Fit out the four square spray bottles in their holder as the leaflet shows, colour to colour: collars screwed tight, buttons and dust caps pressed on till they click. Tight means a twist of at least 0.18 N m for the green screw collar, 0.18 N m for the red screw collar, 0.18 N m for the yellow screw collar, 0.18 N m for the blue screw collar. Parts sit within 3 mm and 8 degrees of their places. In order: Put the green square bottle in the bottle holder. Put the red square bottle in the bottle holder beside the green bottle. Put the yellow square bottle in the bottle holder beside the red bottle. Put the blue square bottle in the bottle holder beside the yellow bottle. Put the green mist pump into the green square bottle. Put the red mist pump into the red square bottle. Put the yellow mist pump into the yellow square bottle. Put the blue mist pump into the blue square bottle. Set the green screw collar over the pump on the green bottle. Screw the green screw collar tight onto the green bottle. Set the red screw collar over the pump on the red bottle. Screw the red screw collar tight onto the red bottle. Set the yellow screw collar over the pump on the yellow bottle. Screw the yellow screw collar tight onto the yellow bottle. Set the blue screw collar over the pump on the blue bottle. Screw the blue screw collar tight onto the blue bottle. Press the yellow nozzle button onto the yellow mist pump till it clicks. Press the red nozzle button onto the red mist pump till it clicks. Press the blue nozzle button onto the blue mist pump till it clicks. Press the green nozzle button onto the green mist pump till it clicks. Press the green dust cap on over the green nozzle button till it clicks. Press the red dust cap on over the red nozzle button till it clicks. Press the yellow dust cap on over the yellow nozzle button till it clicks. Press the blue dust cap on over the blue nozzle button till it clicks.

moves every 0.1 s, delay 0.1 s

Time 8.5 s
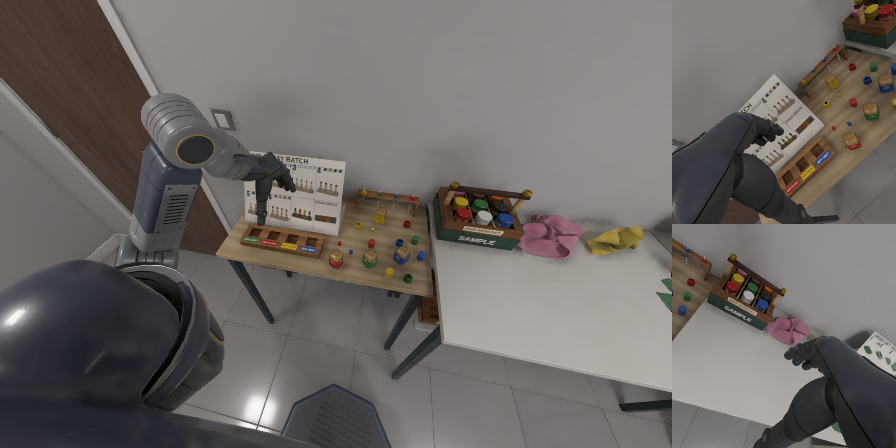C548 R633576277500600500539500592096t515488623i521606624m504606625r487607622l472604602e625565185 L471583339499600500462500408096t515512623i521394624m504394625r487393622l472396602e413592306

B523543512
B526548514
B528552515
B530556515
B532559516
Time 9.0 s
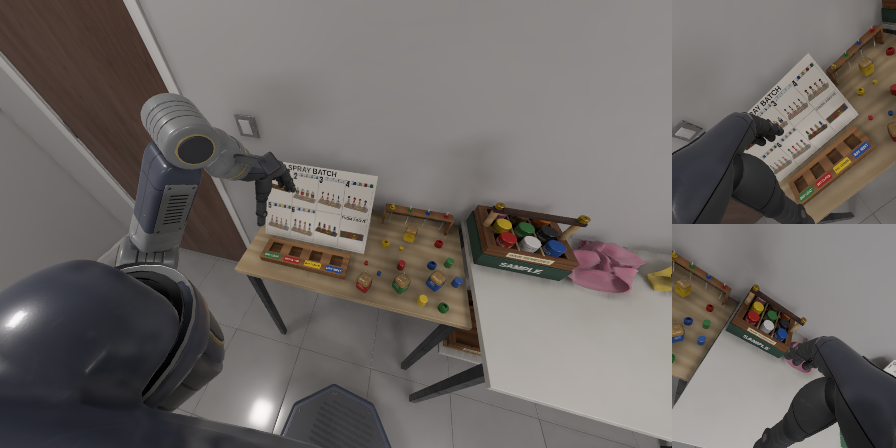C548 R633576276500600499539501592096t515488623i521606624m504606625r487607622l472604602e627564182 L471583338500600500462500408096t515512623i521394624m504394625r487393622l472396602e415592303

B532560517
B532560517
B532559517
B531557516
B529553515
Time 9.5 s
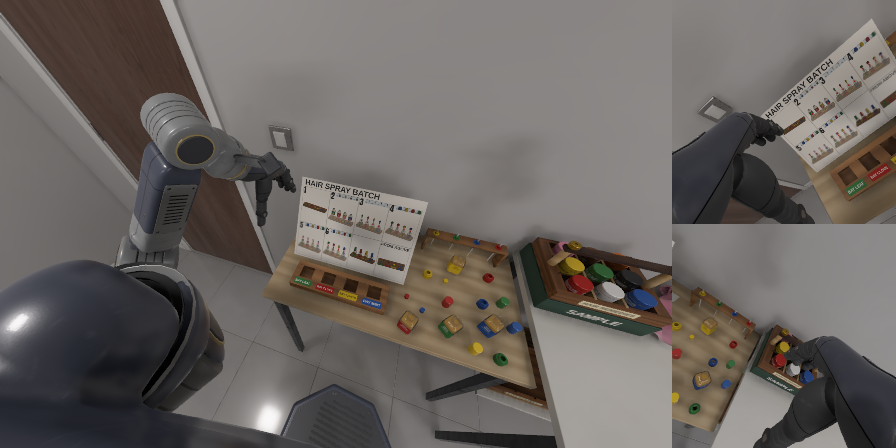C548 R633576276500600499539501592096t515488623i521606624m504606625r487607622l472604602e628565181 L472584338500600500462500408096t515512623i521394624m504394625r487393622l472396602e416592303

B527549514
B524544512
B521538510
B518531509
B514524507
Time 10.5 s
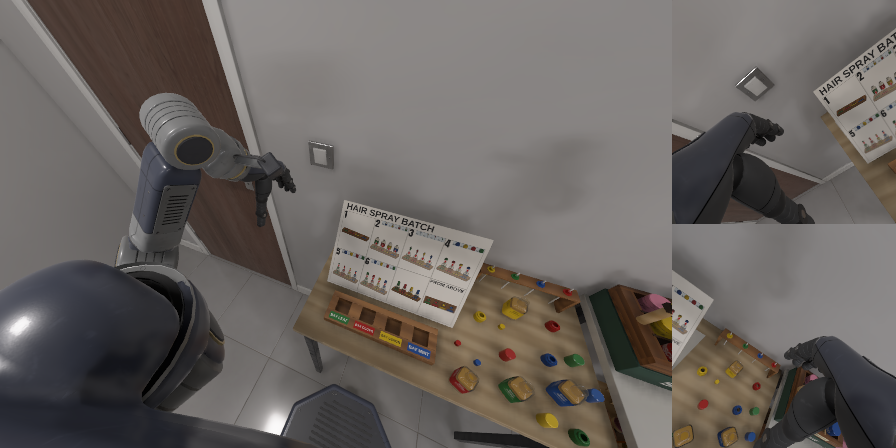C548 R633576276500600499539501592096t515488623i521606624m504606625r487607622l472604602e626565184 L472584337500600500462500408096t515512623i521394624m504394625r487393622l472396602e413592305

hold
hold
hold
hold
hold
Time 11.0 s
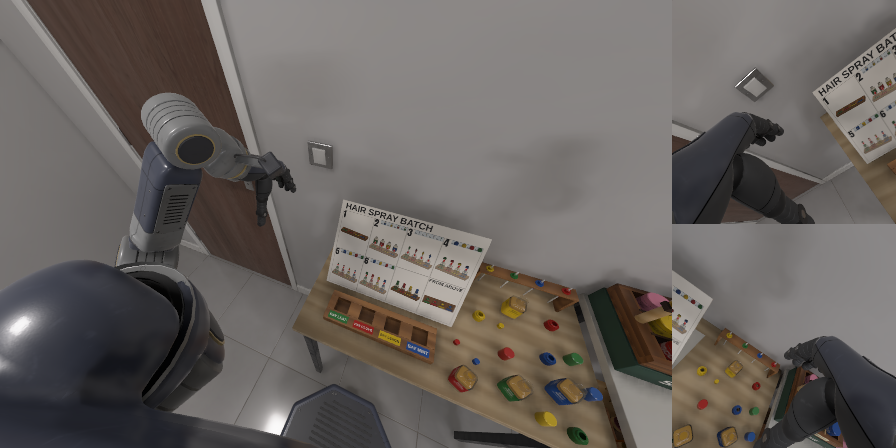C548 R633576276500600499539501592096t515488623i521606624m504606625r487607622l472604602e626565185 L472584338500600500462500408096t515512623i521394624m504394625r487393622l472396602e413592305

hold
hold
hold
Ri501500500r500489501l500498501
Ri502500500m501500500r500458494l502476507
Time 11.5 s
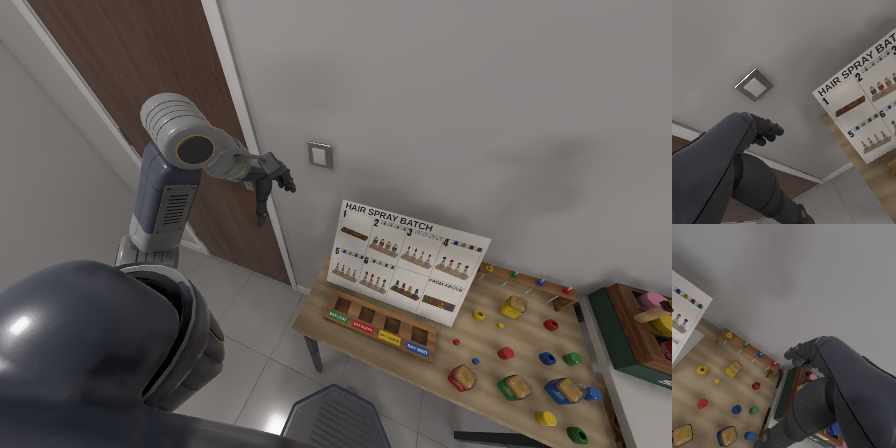C548 R633576276500600499539501592096t515488623i521606624m504606625r487606622l472604602e625565185 L471583338500600500462500408096t515512623i521394624m504394625r487393622l472396602e412592305

Ri502500500m502500500r502437467l506446496
Rr503451448l507440468
Rr502479458l505463455
Rl501490466
hold
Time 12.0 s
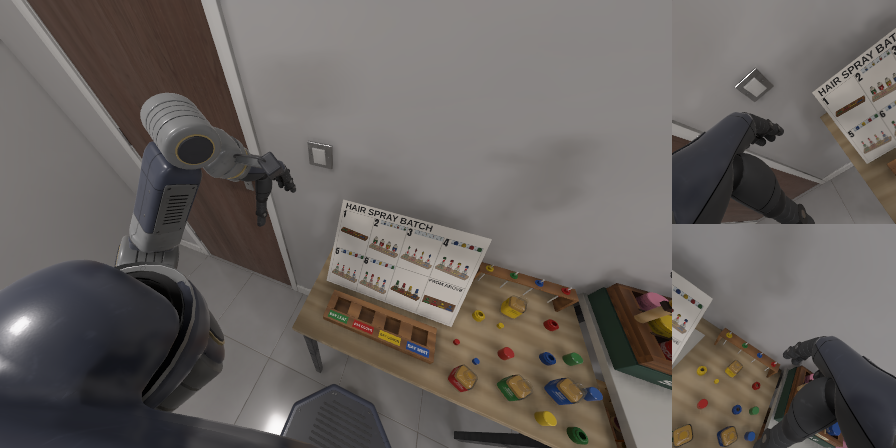C548 R633576276500600499539501592096t515488623i523606624m506606625r490539572l479537569e625565185 L471583338500600500462500408096t515512623i521394624m504394625r487393622l472396602e413592305

Rt500501500i500498501m500499500r500501495l500501494
R498504498t500509501i500488501m500491500 L492503500504500499500e491506486
R496510496500501500500t500512501i500486501m500488500l501501498 L481509502509500496500e479517462
R492520492500504500500t500513501i501489500m500488500 L474514502512500494500e478527444
R489530490500508500500t500506500i501497500m500495500 L473516501513500494500e493539440
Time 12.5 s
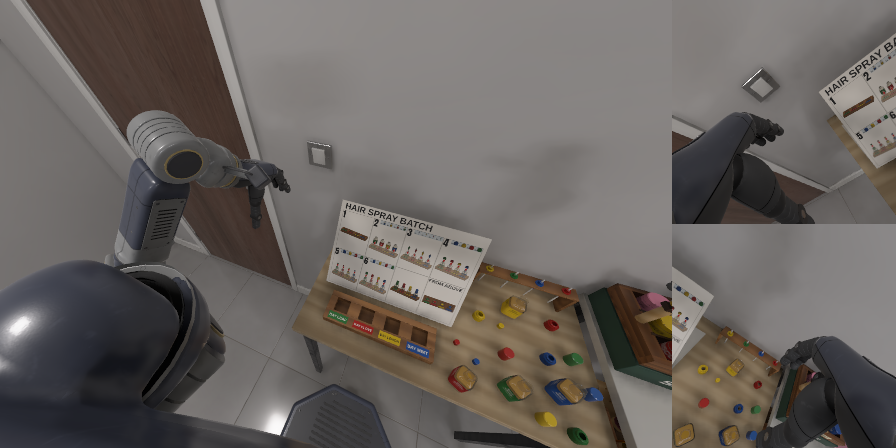C548 R632579275500600499540501592081t515498624i523592626m506596625r490540566l479539560e624566184 L466586339503600508462509408096t515512623i521394624m504394625r487393622l472396602e408595297

R488538491500511500500t500504500i500498500m500495500 L472517502514500494500e517552443
R488544492500514500500t500505500i500498500m500498500 L472518505515500494500e538558446
R488547493500515500500t500511501i499494500m500495500r500500497l500500498 L472519506515500494500e557556453
R489547493500515499500t500504500i500499500m500498500r500500499l500500499 L472520505515500494500e570548463
R489547493500515499500t500497500i500501500m501500500r500500501l500500501 L473520503515499494500e569535473
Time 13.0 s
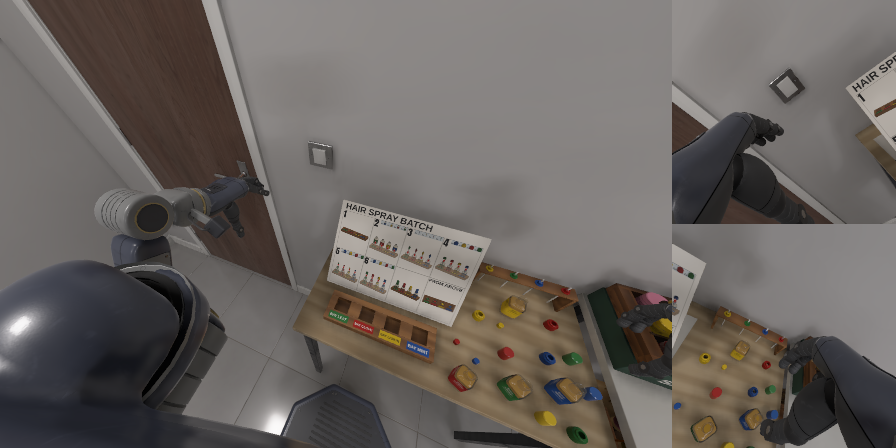C548 R626603271500600499561501579063t515509625i523587626m506589625r490540565l479539558e619578178 L452596343515592535465538415096t515512623i521394624m504394625r487393622l472396602e421622268

R487547493500516500500 L474518501514499495500e558522482
R488547493500516500500m500501500l500500501 L475516502512500496500e545512489
R490547494500515499500i500501500 L476515504512500496500e535506494
R491548494500515499500 L480514504511500496500e527504496
R491548494500515499500e487520502 L484511502508500497500e518502498
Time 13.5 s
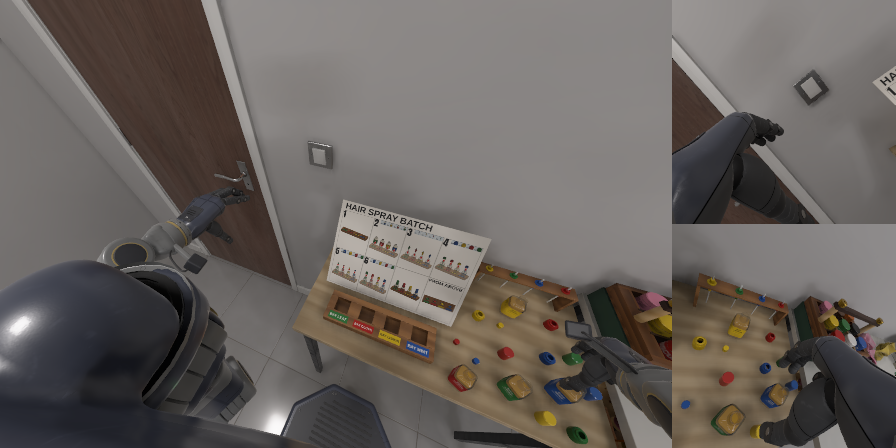C548 R620630268500600499581500558070t515505625i524589626m506590625r490540566l478539560e610593176 L439605346523579557471562427096t515512623i521394624m504394625r487393622l472396602e451634259

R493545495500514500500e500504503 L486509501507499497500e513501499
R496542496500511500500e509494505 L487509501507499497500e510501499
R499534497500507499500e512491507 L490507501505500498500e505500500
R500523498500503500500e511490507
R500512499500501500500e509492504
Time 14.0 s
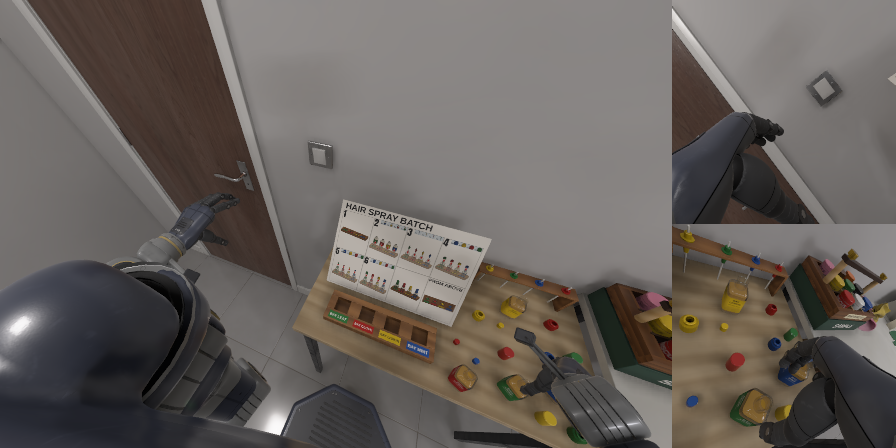C548 R618652266500600500591500541070t515505625i524589626m506590625r490540566l478539560e610596178 L433609347526570566474571435096t515512623i521394624m504394625r487393622l472396602e457634258

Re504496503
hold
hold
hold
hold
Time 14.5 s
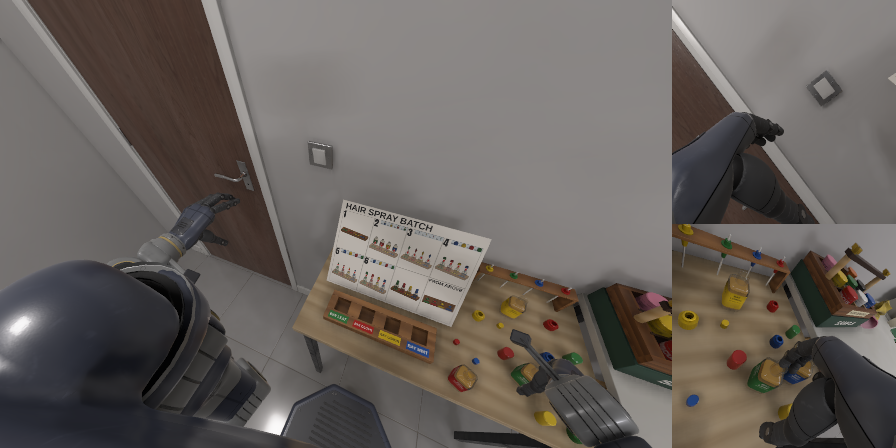C548 R618654266500600499592500540070t515505625i524589626m506590625r490540566l478539560e612594179 L433609347526571566474571434096t515512623i521394624m504394625r487393622l472396602e458634258

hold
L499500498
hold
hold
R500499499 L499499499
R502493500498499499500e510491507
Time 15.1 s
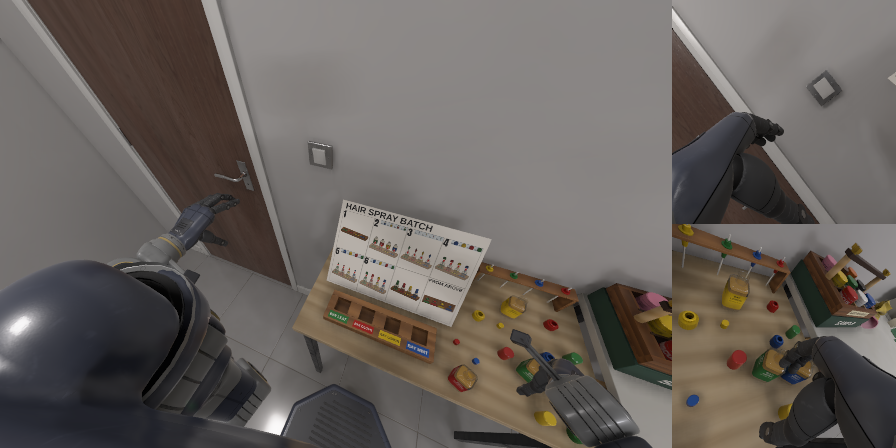C548 R618654266500600499592500540070t515505625i524589626m506590625r490540566l478539560e612594179 L433609347526571566474571434096t515512623i521394624m504394625r487393622l472396602e458634258

R505489503495498498500e517488513
R512492508492496496500e518491521
R520498513490494494500e519493528
R524505517488493493500
R526511517487492493500
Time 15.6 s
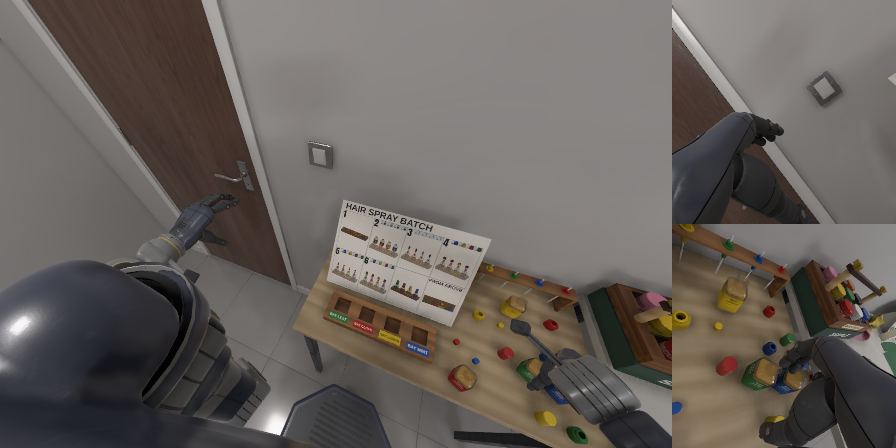C548 R624651270507599489589499546070t515505625i524589626m506590625r490540566l478539560e620589188 L433609347526571566474571434096t515512623i521394624m504394625r487393622l472396602e458634258

R520515512489494495500
R512519506493496496500
R504524502
R500528500e496511506
R498525498e496509504
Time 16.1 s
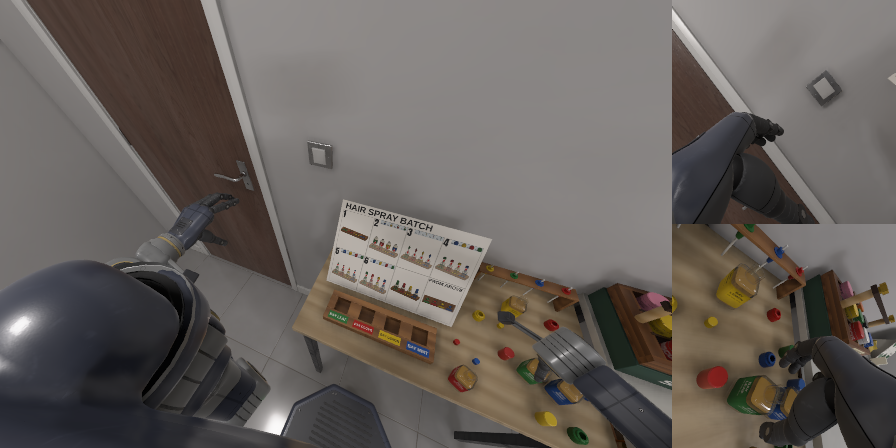C548 R633660275517595473584501554070t515505625i524589626m506590625r490540566l478539560e624590200 L432609347526571566474571434096t515512623i521394624m504394625r487393622l472396602e457634258

R498519498
R499509498
hold
R498502499
hold
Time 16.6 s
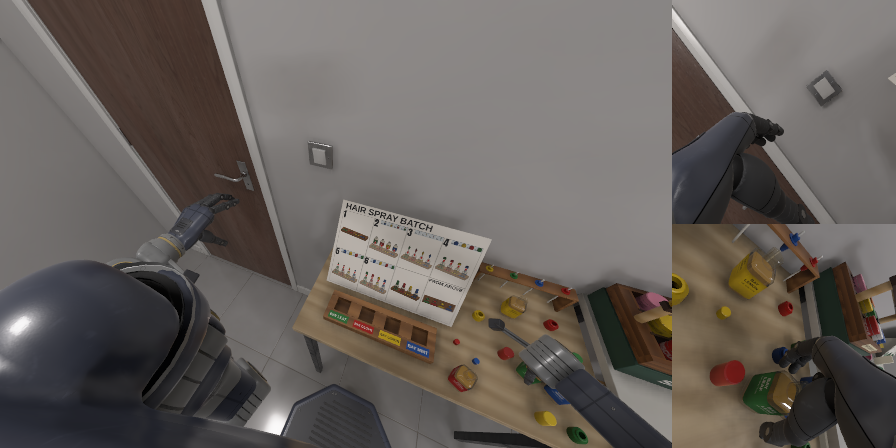C548 R633668275517595474584500554070t515505625i524589626m506590625r490541565l478539560e623593201 L433609347526571566474571434096t515512623i521394624m504394625r487393622l472396602e458634258

Rt500503500i500497500m500496500
R498503500t500511500i500489500m500488500
R498505500m500488500
R498505500t500510500i500489500m500488500
R497505499t500509500i500488500m500488500
Rt500509500i500492500m500495500
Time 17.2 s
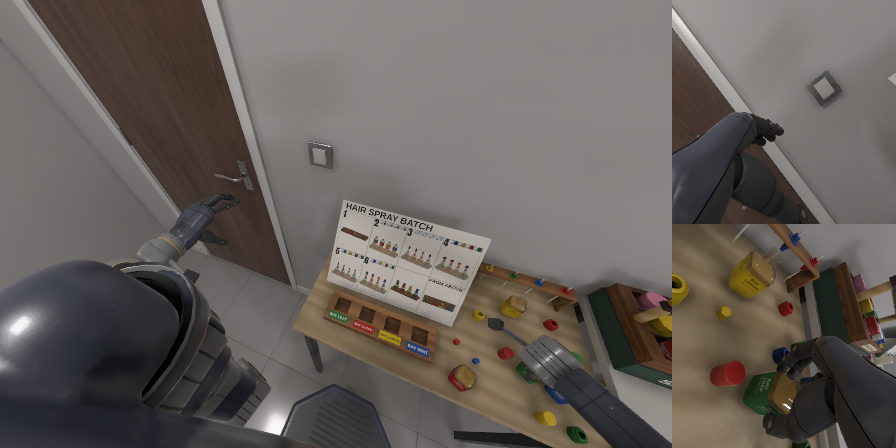C548 R634669275517595474584500554047t515515625i524578626m506576625r490541564l478539560e623594202 L433609347526571566474571434096t515512623i521394624m504394625r487393622l472396602e458634258

Rt500498500i500494500m500500499
Rt500506499i500496499m500496499r500500502l501500499
Rt501515497i499492498m500491498r500500499l501500497
R497505499t502522495i499489497m500488497r500501498
Rr500501498l501500497
Rt502523494i499488497m500488496r500501497
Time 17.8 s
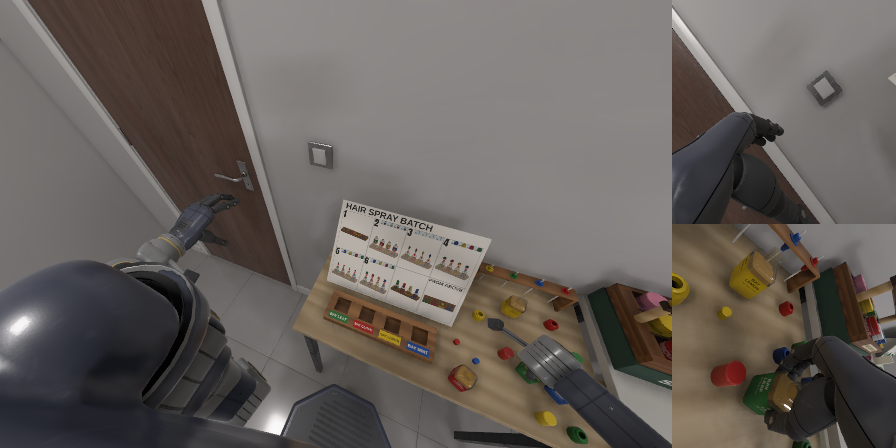C548 R633669275517595474584500554037t515519625i524570625m506571625r490541562l479539557e623594202 L433609347526571566474571434096t515512623i521394624m504394625r487393622l472396602e458634258

R498504499l500500498
Rr500501497l500500498
hold
Rm499489497r500501497l500501498
R498502499
R498492499
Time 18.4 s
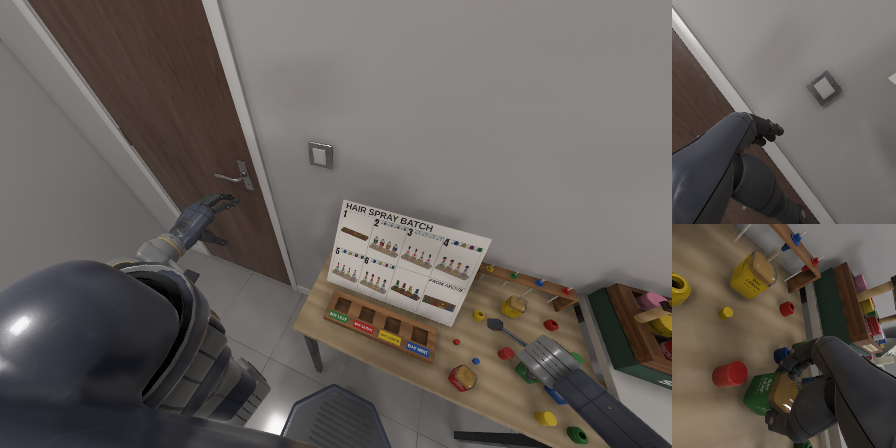C548 R633669275517595474584499554036t514519624i524570625m506570625r490543557l478540553e623594202 L433609347526571566474571434096t515512623i521394624m504394625r487393622l472396602e458634258

R497481499t503523495l500501499
R491471502500498500500e506489500
R480468504500497501500t501517497i499492499m500492498l500501499e506490505
R468471509500496501500t501519496i499491498m500491497e505496513
R458476514499494502500t502522496i498490498m500490497e503502523
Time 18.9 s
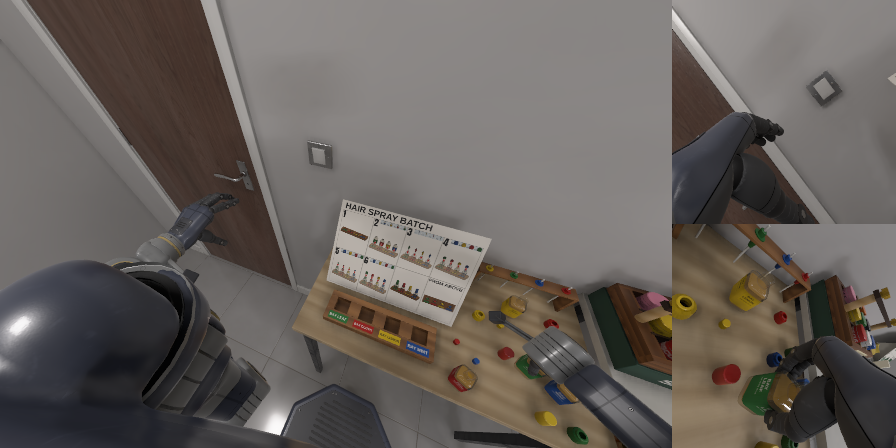C548 R627657276517595474582501557037t515518624i524570626m506570626r490543556l478541551e624590202 L432609347526571566474571434096t515512623i521394624m504394625r487393622l472396602e457634258

R453483517499493502500t502524495i498488497m499489496e501508530
R451490518500493502500e498512534
R451495517500493503500e495514536
R452496517500492503500t501523494e492514537
R452498517500492502500e489515539
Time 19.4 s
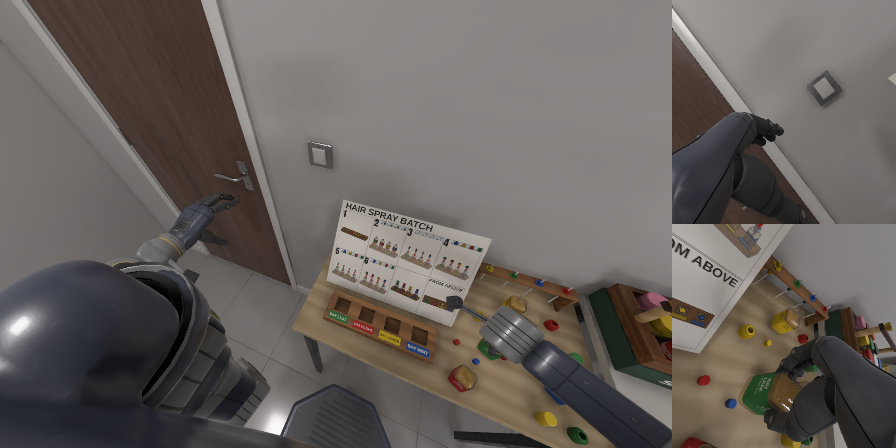C548 R601651286516596476574505567036t516519624i523570626m506570625r490543556l478541551e624595217 L433609347526571566474571434096t515512623i521394624m504394625r487393622l472396602e457634258

R451500518500493502500e485516540
R452500518500493503500e482514540
R452499518500492503500e480511540
R451500518500492503500e476511539
R450502518500492503500e473510538
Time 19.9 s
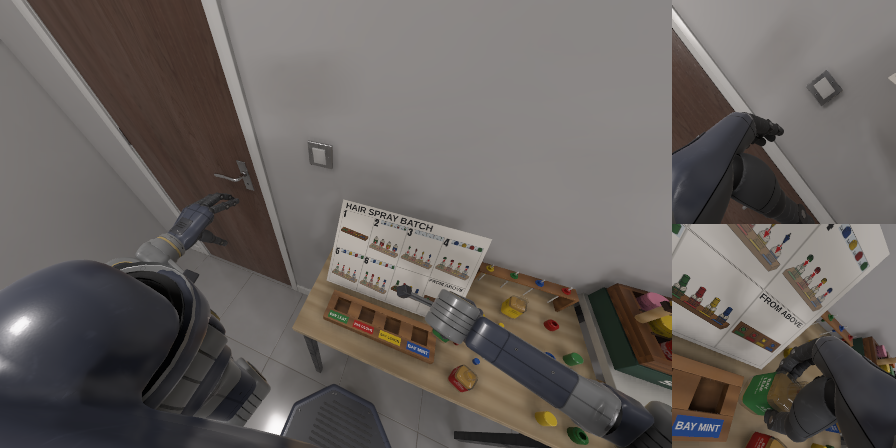C548 R575651296515596478563508577036t516519624i523570626m506570625r490543556l478541551e615603239 L432609347526571566474571434096t515512623i521394624m504394625r487393622l472396602e457634258

R451502518500492502500e472507537
R452501517500493502500e471505534
R452502517500493503500e470503531
R452504517500492503500e470501529
R453503516500492503500e469500527
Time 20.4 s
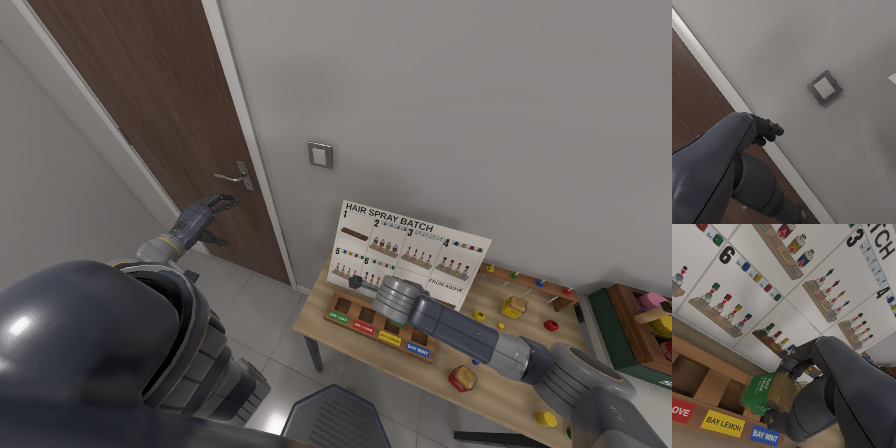C548 R548653306514597479551511585036t516519624i523570626m506570625r490543556l478541551e599607259 L433609347526571566474571434096t515512623i521394624m504394625r487393622l472396602e458634258

R453502516500492503500e468498525
R453504515501493503500e468497523
R455506515501494503500e467496520
R457508515501495502500e466496517
R461509514501496502500e467495515
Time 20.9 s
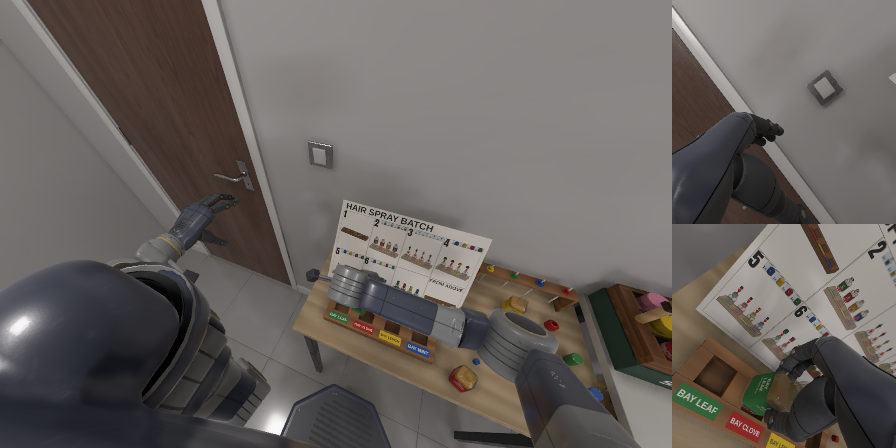C548 R522656315513597480539514591036t516519624i523570626m506570625r490543556l478541551e581605272 L433609347526571566474571434096t515512623i521394624m504394625r487393622l472396602e458634258

R472508510
R484506506t500523495
R494504502
hold
hold
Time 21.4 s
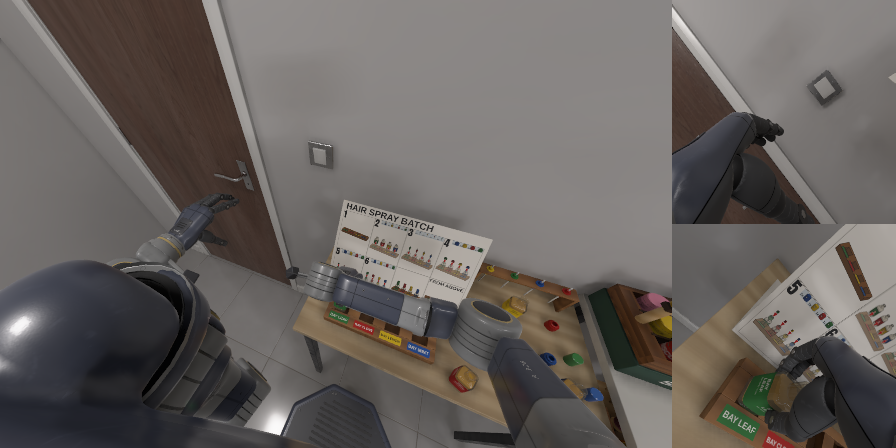C548 R511660319512597481536514592037t515519624i523570626m506570625r490543556l478541551e569604277 L433609347526571566474571434096t515512623i521394624m504394625r487393622l472396602e458634257

hold
hold
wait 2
R502499499
hold
hold
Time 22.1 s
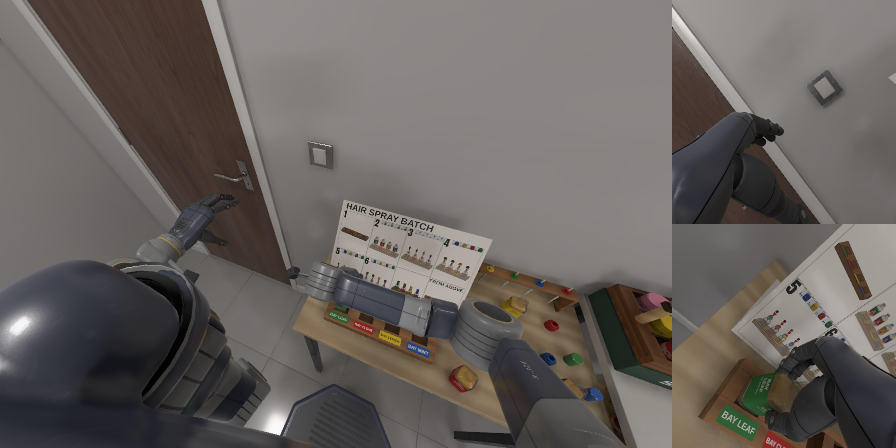C548 R511660320512597481536513592037t515519624i523570626m506570625r490543556l478541551e569604277 L433609347526571566474571434096t515512623i521394624m504394625r487393622l472396602e458634258

hold
R501499498
R502501498502500499500
R503503498503500499500
R504503498
R504503499
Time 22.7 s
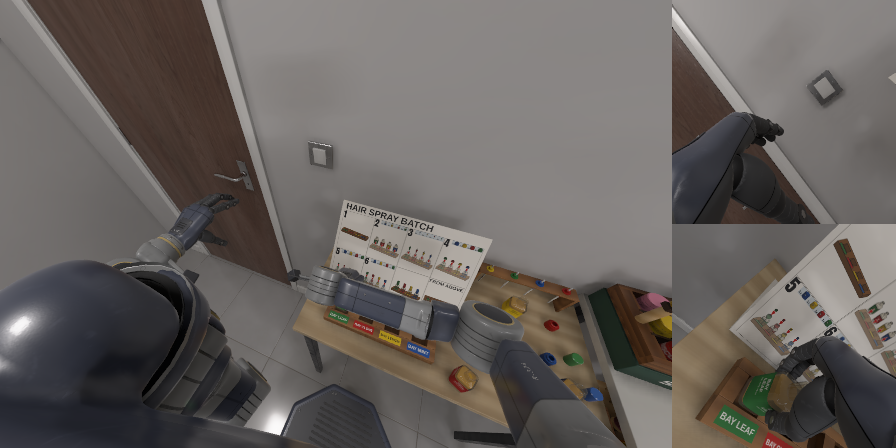C548 R512661319513598483536511593037t515519624i523570626m506570625r490543556l478541551e570605276 L433609347526571566474571434096t515512623i521394624m504394625r487393622l472396602e458634258

R501504498501501497500
R497504496503501493500
R495503496503500493500
R496503497502499494500
R497504497502500495500
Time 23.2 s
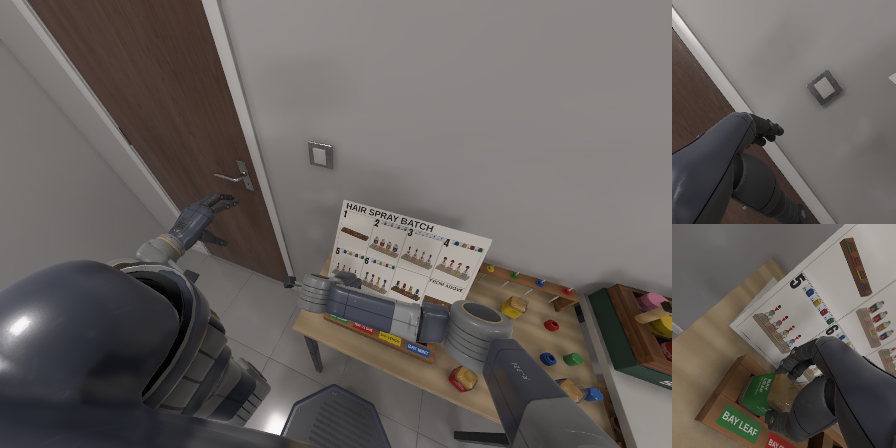C548 R511663319521597486537505593037t514519624i523570626m506570625r490543556l478541551e566605276 L433609347526571566474571434096t515512623i521394624m504394625r487393622l472396602e458634258

R498504497503500496500
R498505497502500496500
R498505497502500496500
R498504498502500496500
R499502498
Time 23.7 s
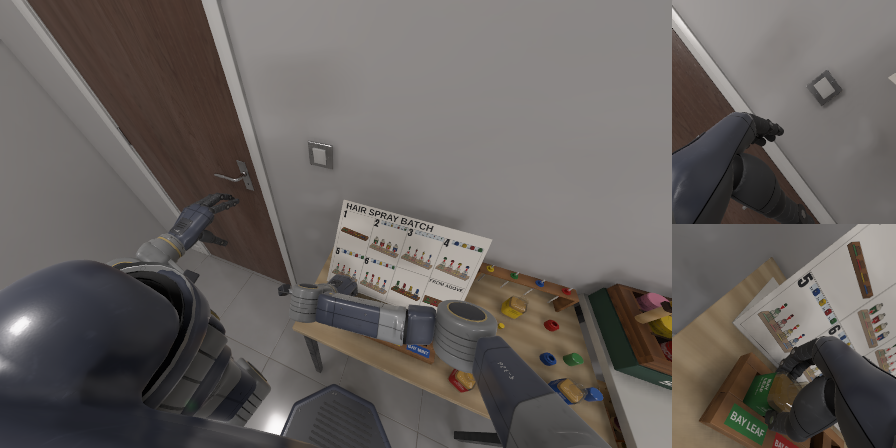C548 R510666318529595491537498593036t515519624i523570626m506570625r490543556l478541551e561605277 L433609347526571566474571434096t515512623i521394624m504394625r487393622l472396602e458634257

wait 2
Rt502519496i499491498m500491497
R500499498t501507499i500496499m500496499
R500498498t500499500i500501500m500501500
R500497499t500498500i500502500m500502500
R500490499t499497500i500503500m500503500
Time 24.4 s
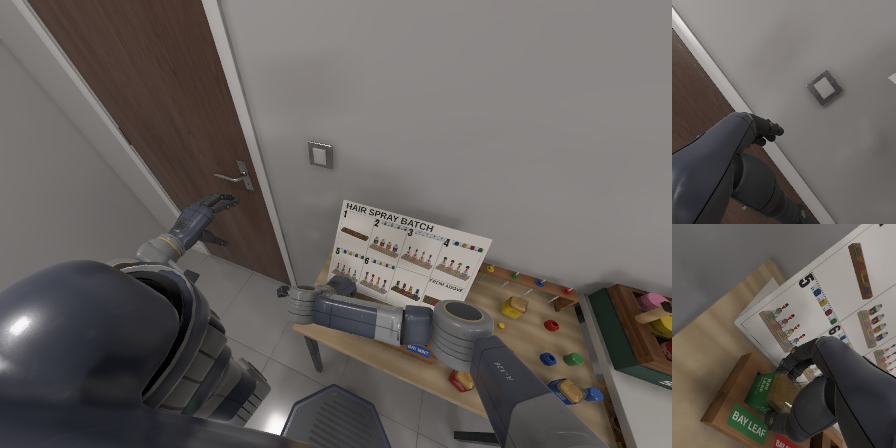C548 R510666318530595491537497593040t515517624i524572626m506572626r490543556l478541551e560605277 L433609347526571566474571434096t515512623i521394624m504394625r487393622l472396602e458634257

R500482498t500496500i500504500m500504500
R502479497t500491500i500511500m500511500r500500503l501499503e504492506
R505479495t501488500i500515500m500515500r500498506l500499503e507492505
R514483490500501501500t501491500r500496505l501497504e516498500
R524488484501503502500t500496500r500498505l501499504e525504494
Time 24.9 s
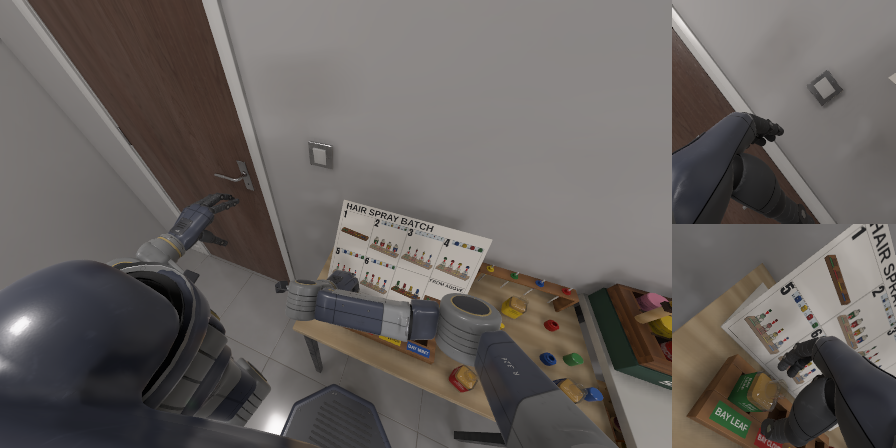C548 R511657317530595491537497593065t515506625i524586626m506587626r490542560l478540554e562603279 L433609347526571566474571434096t515512623i521394624m504394625r487393622l472396602e458634258

R534491477502504503500r500501503l501500504e535509488
R541492473502506504500r500501503e542511481
R544495472502507505500r500500502l500500502e544511475
R545496472502507505500e544508471
R547496471503508504500r500499501e545505467
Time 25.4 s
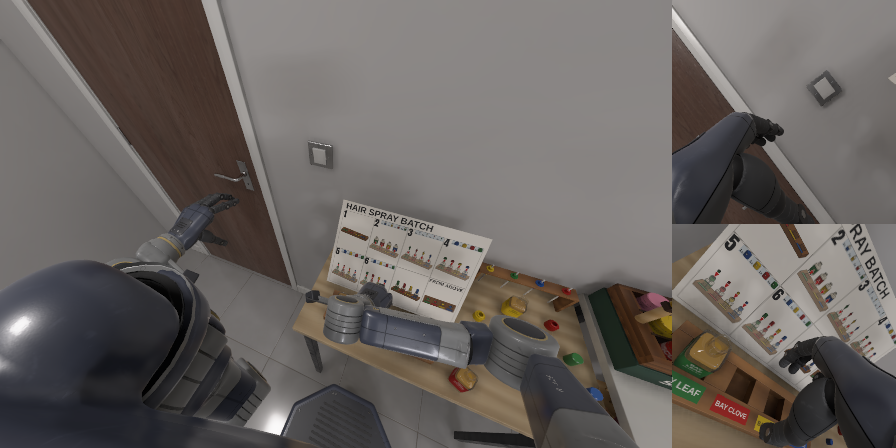C548 R531653304521597492547497588071t515504625i524589626m506590626r490541565l479539559e582607270 L433609347526571566474571434096t515512623i521394624m504394625r487393622l472396602e458634258

R548496470503508504500e546501462
R548496469502507505500e547496458
R548495470502507505500e546490455
R547496469502508505500e544484452
R545498468502508504500e541477449
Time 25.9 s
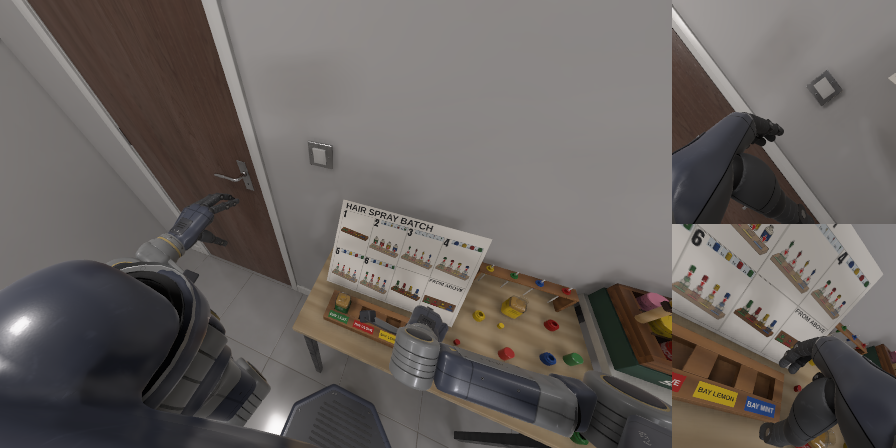C548 R557651289510599495559498581071t515504625i524590626m506590626r490540566l479539559e608606249 L432609347526571566474571434096t515512623i521394624m504394625r487393622l472396602e458634258

R544498468502507504500e538469445
R544498469503507505500e533462440
R540500471502506504500e526460443
R535502476501505503500e517461451
R525506483500503502500
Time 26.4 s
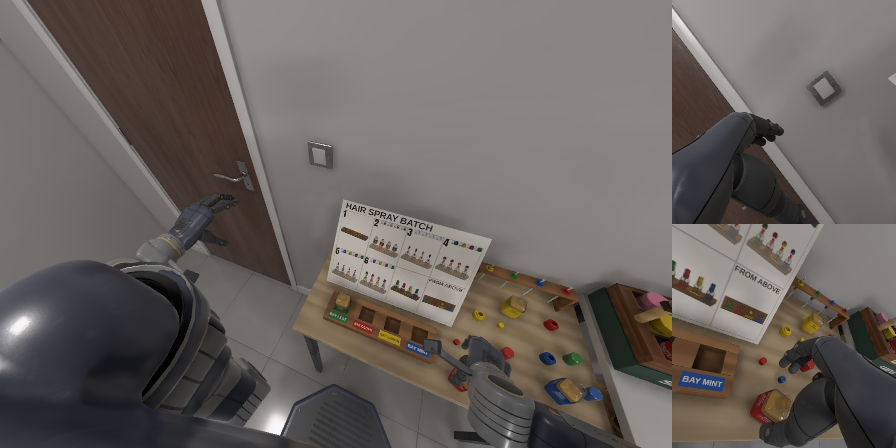C548 R579651273501600499568500573071t515504625i524590626m506590626r490540566l479539559e627588218 L432609347526571566474571435096t515512623i521394624m504394625r487393622l472396602e457634258

R516508489
R508506495
R502502498
hold
R499499499
hold
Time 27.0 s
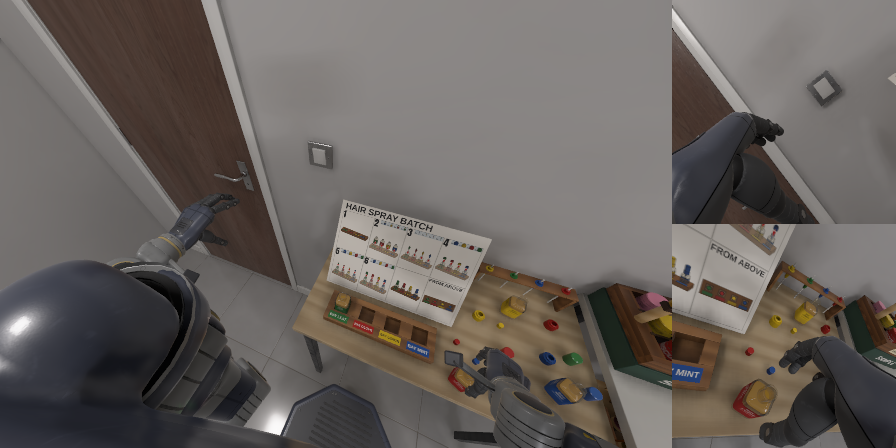C548 R586653269500600499570501572071t515504625i524590626m506590626r490540566l479539559e629580208 L433609347526571566474571434096t515512623i521394624m504394625r487393622l472396602e458634258

hold
hold
R498500500
hold
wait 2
R500509499501501500500t500504500i500493500m500495500
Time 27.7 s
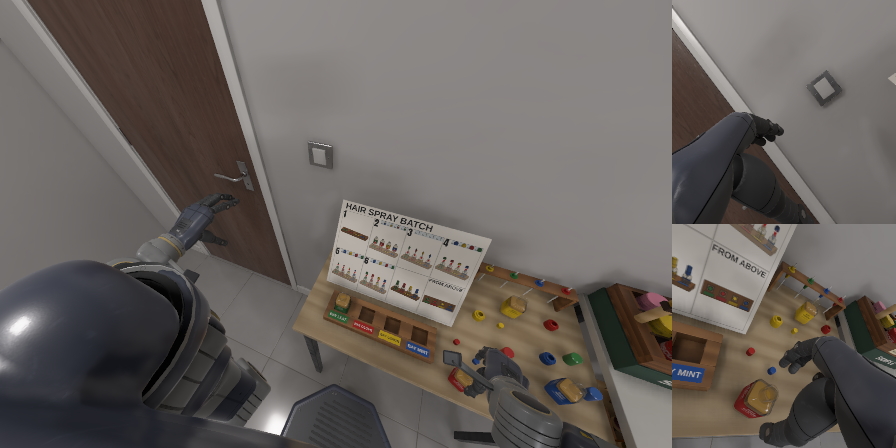C548 R585653269500600499570501572071t515504625i524590626m506590626r490540566l479539559e629580208 L433609347526571566474571434096t515512623i521394624m504394625r487393622l472396602e458634258

R500520499501502500500i500492500
R500525499t500504500i500497500m500495500
R501525499500502500500t500504500i500497500m500495500e490522488
R502521499t500504500e478533465
R501514499t500504500e464540449
